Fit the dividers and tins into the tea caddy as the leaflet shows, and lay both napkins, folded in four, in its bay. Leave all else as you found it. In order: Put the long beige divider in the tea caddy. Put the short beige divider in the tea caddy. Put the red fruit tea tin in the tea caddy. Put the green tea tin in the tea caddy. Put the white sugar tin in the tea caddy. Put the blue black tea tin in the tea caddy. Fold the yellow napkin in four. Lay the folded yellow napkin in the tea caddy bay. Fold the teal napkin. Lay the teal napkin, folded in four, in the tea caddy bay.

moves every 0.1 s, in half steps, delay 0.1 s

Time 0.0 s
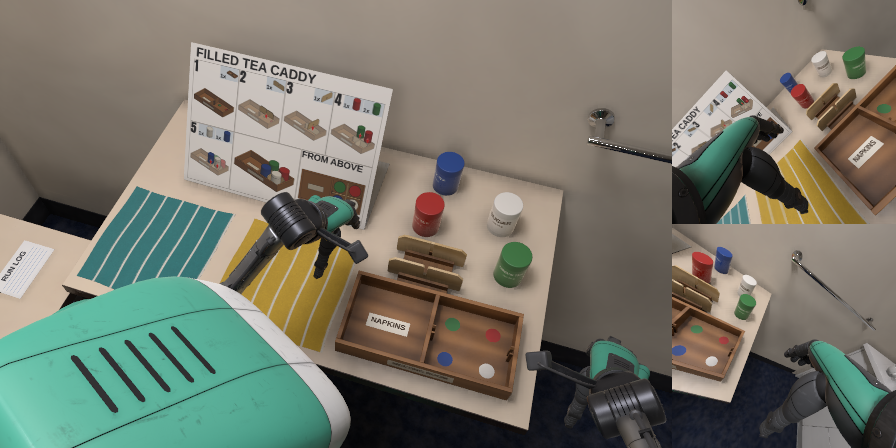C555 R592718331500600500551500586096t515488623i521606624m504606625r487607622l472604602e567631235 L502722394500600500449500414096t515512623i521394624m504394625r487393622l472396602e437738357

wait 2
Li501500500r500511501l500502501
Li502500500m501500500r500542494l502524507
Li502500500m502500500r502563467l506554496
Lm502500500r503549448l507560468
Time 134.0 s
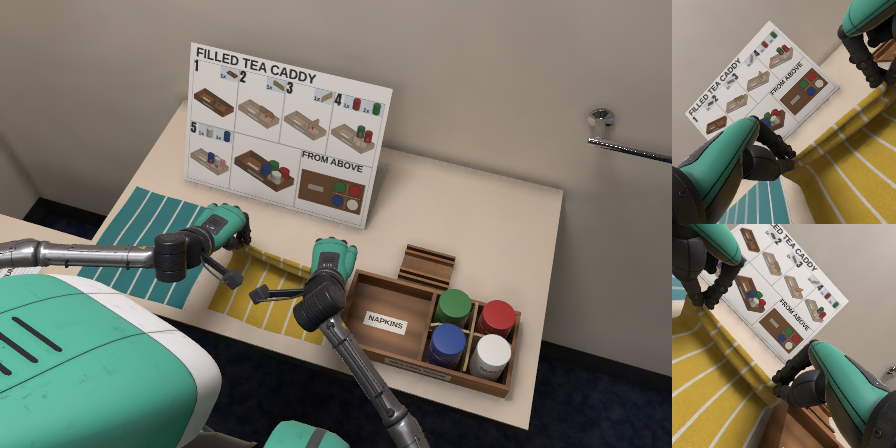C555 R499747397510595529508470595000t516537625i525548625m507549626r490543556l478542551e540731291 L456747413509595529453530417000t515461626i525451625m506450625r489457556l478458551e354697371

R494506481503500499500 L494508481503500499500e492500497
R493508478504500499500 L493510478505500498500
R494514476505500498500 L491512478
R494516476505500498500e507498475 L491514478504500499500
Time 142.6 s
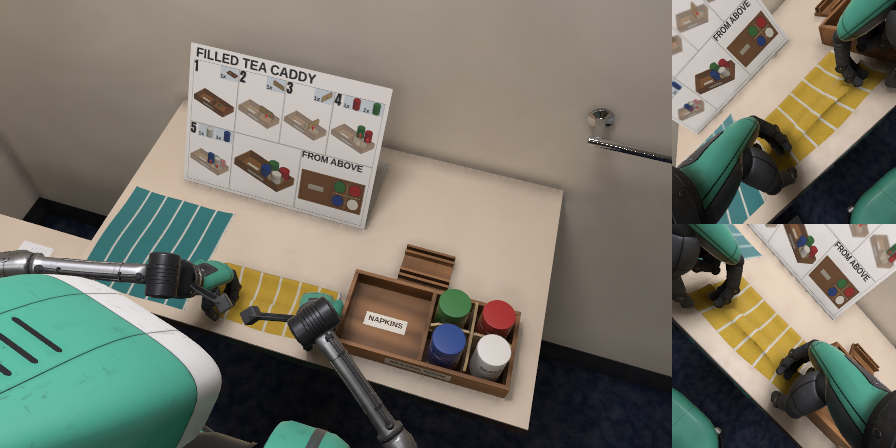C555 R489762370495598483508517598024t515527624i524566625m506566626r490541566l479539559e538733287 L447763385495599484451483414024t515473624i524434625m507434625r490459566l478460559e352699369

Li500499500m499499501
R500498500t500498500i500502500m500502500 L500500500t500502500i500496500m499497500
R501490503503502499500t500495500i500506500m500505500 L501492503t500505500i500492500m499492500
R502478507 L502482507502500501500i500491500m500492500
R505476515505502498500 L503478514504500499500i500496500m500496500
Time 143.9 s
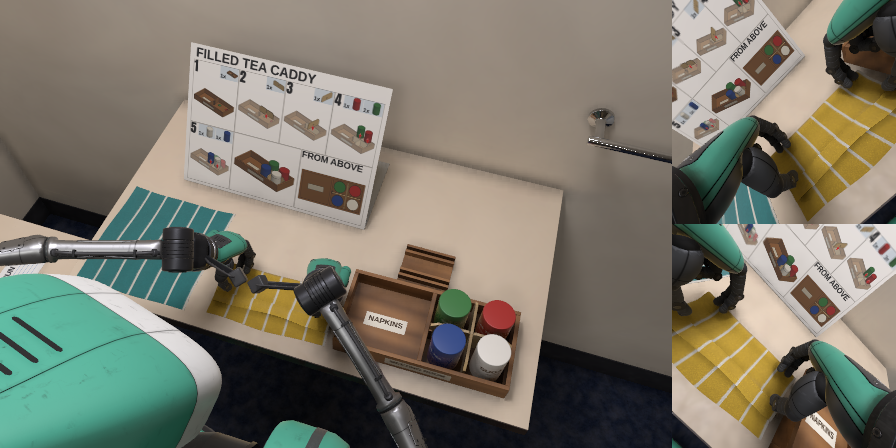C555 R494756388498600493510507599035t515522624i524572625m506571626r490541566l479539559e536732298 L454757401497600493451493413035t515478624i524428625m506428625r490459566l478460559e358698373

R509510533503500499500 L511514529
R505518521503500499500 L507522517
R502522505 L503524503
R501516498 L501516498
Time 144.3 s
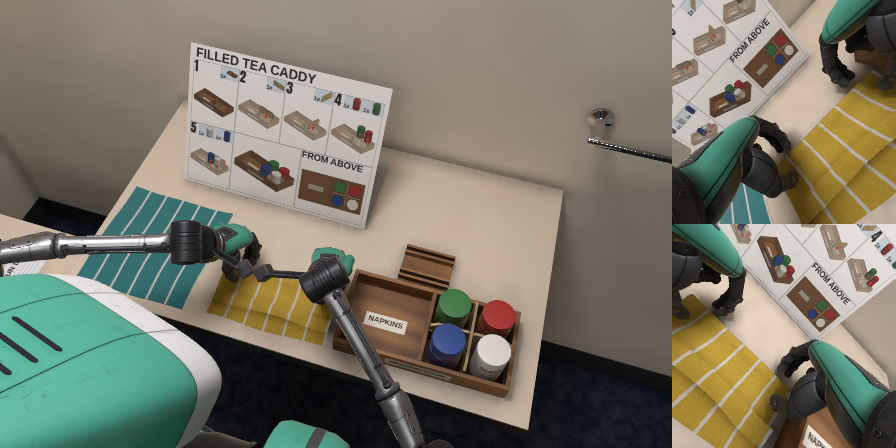C555 R495759393499600494510506599035t515522624i524572625m506571626r490541566l479539559e535732300 L456761405497600494451493413035t515478624i524428625m506428625r490459566l478460559e360699373

R501506498
hold
hold
R502500505504500499500 L499500504503500499500
R504502508507500498500 L500498506505500498500
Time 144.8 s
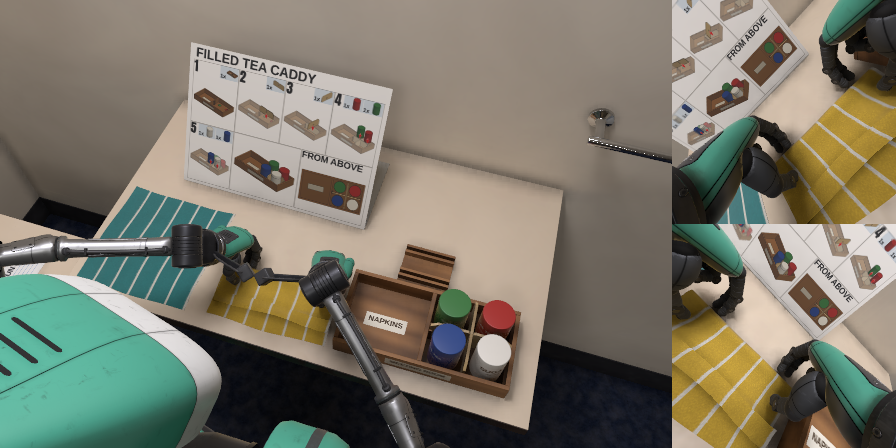C555 R495761393499600495510505599035t515522624i524572625m506571626r490541566l479539559e534732299 L456762405498600495451494413035t515478624i524428625m506428625r490459566l478460559e360700373

R502508505 L501500504505500498500
R501512503503500499500 L501504503505500498500
R501510503
hold
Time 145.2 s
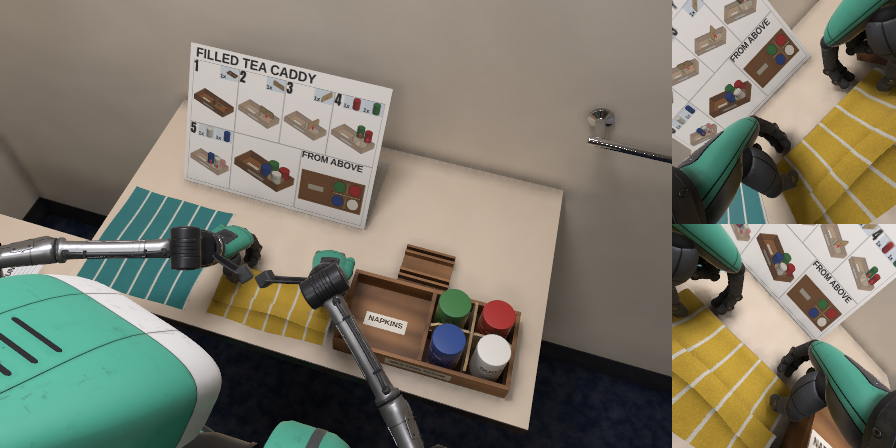C555 R496763395500600498510502600035t515522624i524572625m506571626r490541566l479539559e534733298 L456763407499600498451498413035t515478624i524428625m506428625r490459566l478460559e360700373

hold
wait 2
R499502497 L500500500
L500502500
R500502500 L500504500
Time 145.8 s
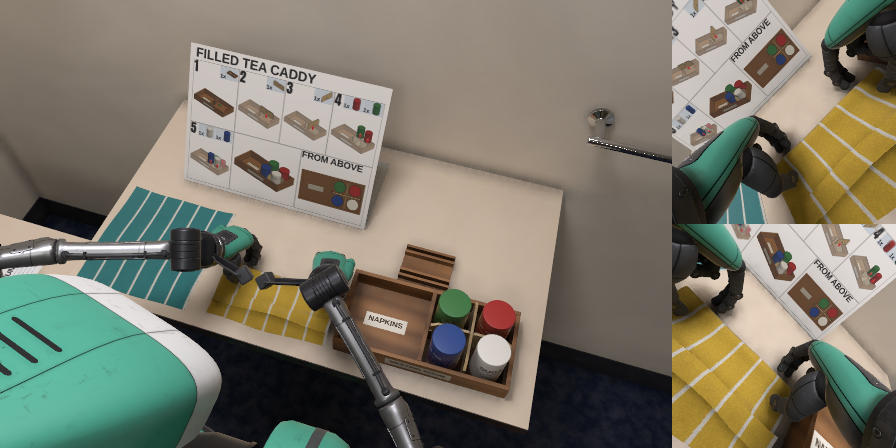C555 R496763395500600498510502600035t515522624i524572625m506571626r490541566l479539559e534733298 L456763407499600498451498413035t515478624i524428625m506428625r490459566l478460559e360700373

R500504500m500501500 L500504500
hold
L499504497
R499504496
R498504493 L498504495
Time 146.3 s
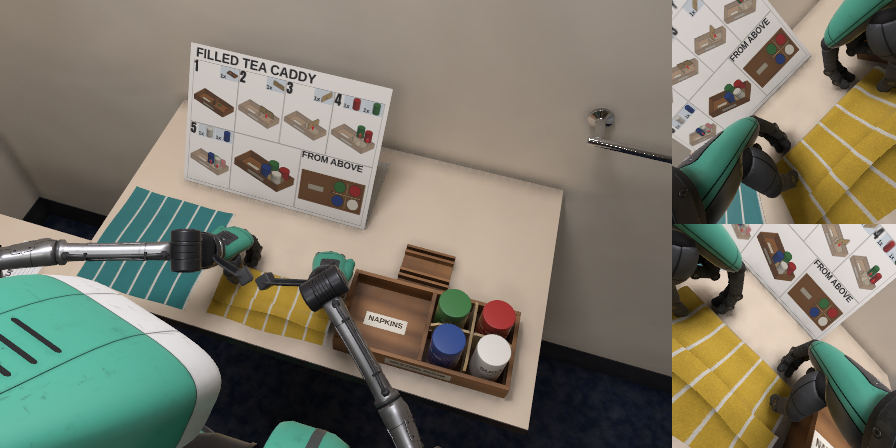C555 R496763395500600499510501600035t515522624i524572625m506571625r490541566l479539559e534733298 L456763407500600499451499413035t515478624i524428625m506428625r490459566l478460559e360701372

R498504493m500501500 L498504493
L498504493i500501500
R499502497
R499502497
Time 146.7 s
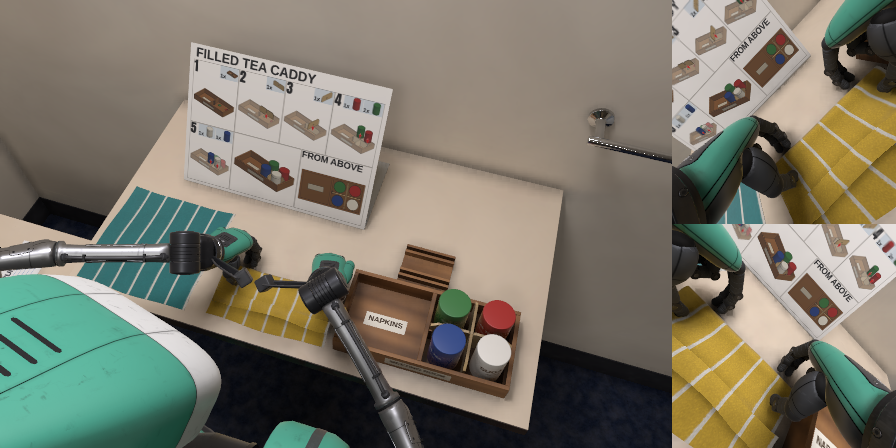C555 R496763394500600499510501600035t515522624i524572625m506573625r490541566l479539559e534733297 L455763406500600499451499413035t515478624i524427625m506428625r490459566l478460559e359701372

Rm500499500 Li500502500
hold
R499502496t500504500i500496500m500495500 L498504495t500496500i500506500m500505500
R498502493 L497504490
R495502490t500504500i500496500m500495500 L496504488i500506500m500505500
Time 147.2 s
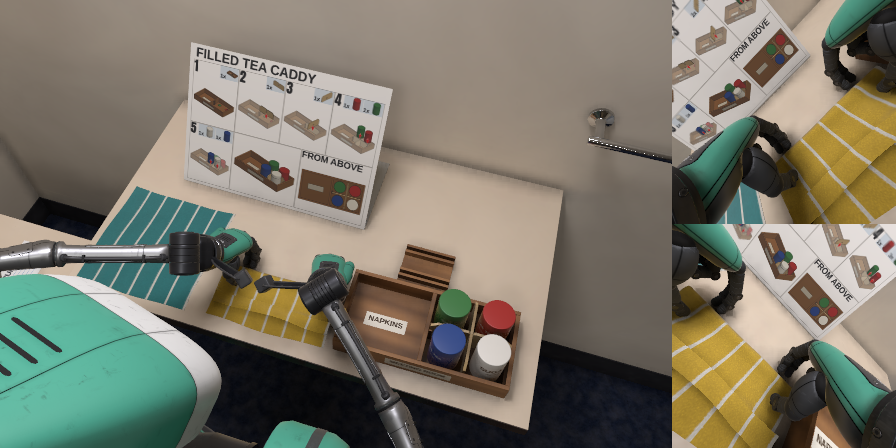C555 R495763393500600499510501600029t515525624i524570625m506569625r490541566l479539559e535733297 L455763405500600499451499413029t515475624i524431626m506432625r490459566l478460559e359701372

R496502488t500503500i500496500m500495500 L494504487t500497501i500506500m500505500
R496502488t500503500i500496500m500495500 L494504487i500506500m500505500
R496504488t500503500i500495500m500495500 L496504488t500496500i500506500m500505500
R497502490t500503500i500495500m500495500 L496504488t500495500i500506500m500505500
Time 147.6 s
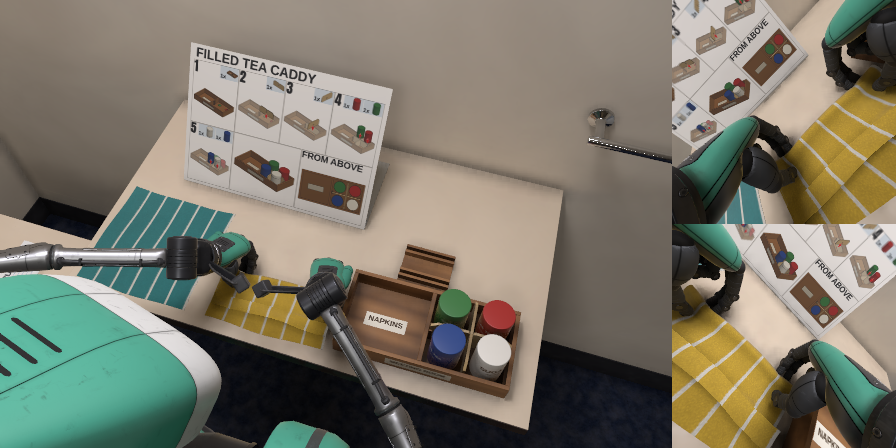C555 R494763391500600499510501600020t515529624i524565625m506563625r490541566l479539559e535733295 L455763403500600499451499413019t515472625i524438626m506438625r490459566l478460559e358701371

R499502491t500503500i500495500m500495500 L497504490t500495500i500506500m500505500
R498504493i500495500m500495500 L496504492t500495500i500507500m500505500
Rt500503500i500495500m500495500 Lt500495500i500507500m500505500
R499502497i500495500m500495500 Lt500495500i500507499m500505500
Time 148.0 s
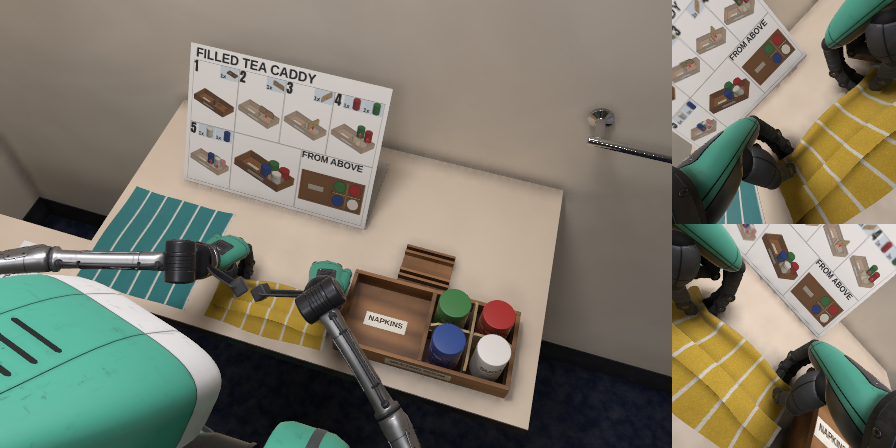C555 R494763389500600499510501600010t515533624i524559626m506556625r490541566l479539559e535734294 L454763402500600499451499413006t515465625i524445626m506444625r490459566l478460559e357701371

Rt500503501i500495500m500495500 Lt500495500i499508498m500505500
Rt500503501i500494500m500495500 Lt500495500m500505500
Rt500504500i500494500m500495500 L500502500t500494500m500506500
R502504501t500506500i500494500m500495500 Lt500496499i499502500m500502499
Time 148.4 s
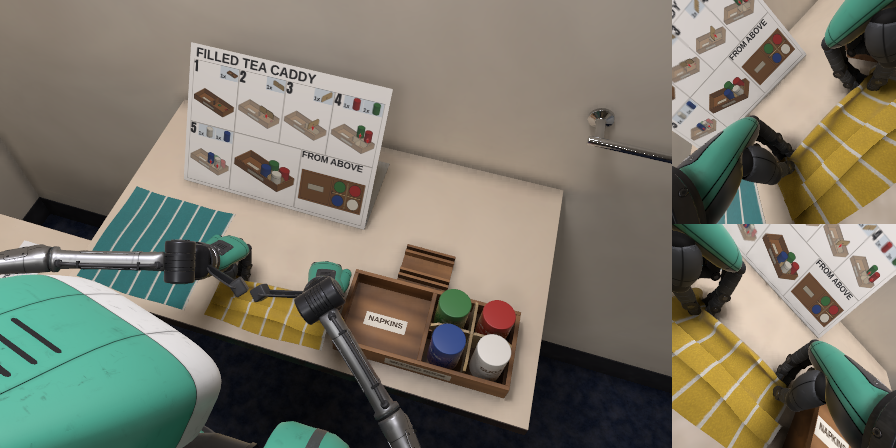C555 R494763389500600499510501600002t515536625i524554626m506551626r490541566l479539559e535734294 L454763401500600499451499413000t515463625i524449626m507449626r490459566l478460559e357701371

Rt500506500i500494499 Lt501490497i498505499m499504498r500500499l501500499
Lt501485495i498508497m499506496r500500497l501500497
Rt500508497i498495498m499495498 Lt501485495m499507497
Rt501513496i497493498m499493497r500500498l500500498 Lr500500497l500500497
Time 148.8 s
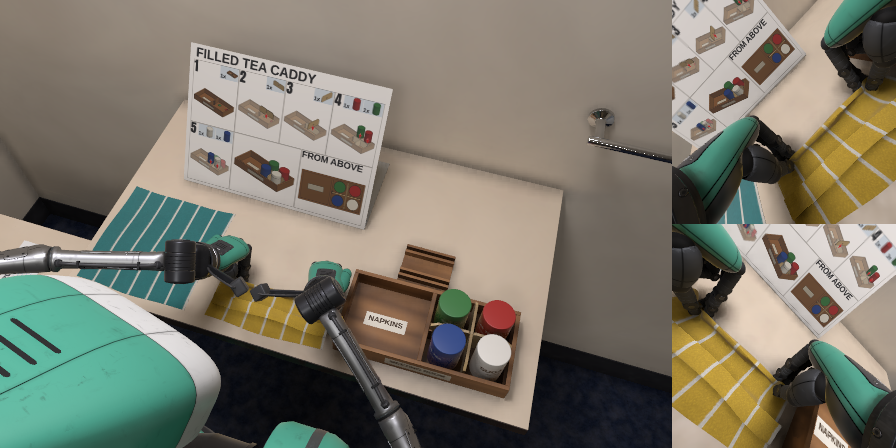C555 R494763389500600499510501600000t515537626i525550626m506549627r490541566l479539559e535734294 L454763401500600498451498413000t514463625i525450625m506450626r490459563l479460557e357701371

Rt501515495i497492497m499492496r500500497l501500497 Lr500500497
Rr500500497 Lt502484495l500500498
Rr500500497l501501498 Lr500500497l501499498
R501502498r500500497l500500498 L498500499l501499498
